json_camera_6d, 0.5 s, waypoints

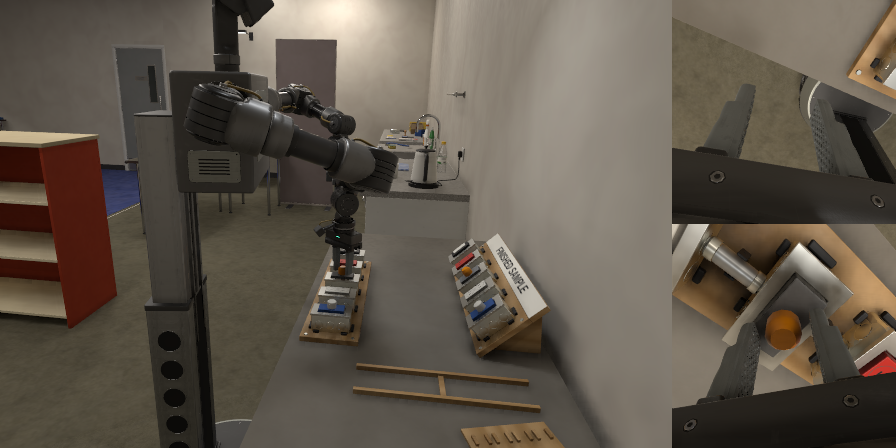R 20 135 1373, -2 96 29, -71 -22 67, 40. L 5 -88 1723, -3 96 29, 5 29 -96, 45. Base. Camera 619, 2 -96 -29
{"right": {"position": [0.020, 0.135, 1.373], "rotation": [-0.706, 0.188, -0.682, -0.708, -0.218, 0.672], "gripper": 0.040}, "left": {"position": [0.005, -0.088, 1.723], "rotation": [0.998, 0.009, 0.060, 0.054, 0.291, -0.955], "gripper": 0.045}, "base": [0.000, 0.000, 0.000]}

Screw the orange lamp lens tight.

{"right": {"position": [0.021, 0.135, 1.372], "rotation": [0.320, 0.283, -0.904, -0.947, 0.068, -0.314], "gripper": 0.038}, "left": {"position": [0.005, -0.088, 1.723], "rotation": [0.998, 0.008, 0.060, 0.055, 0.289, -0.956], "gripper": 0.045}, "base": [0.000, 0.000, 0.000]}
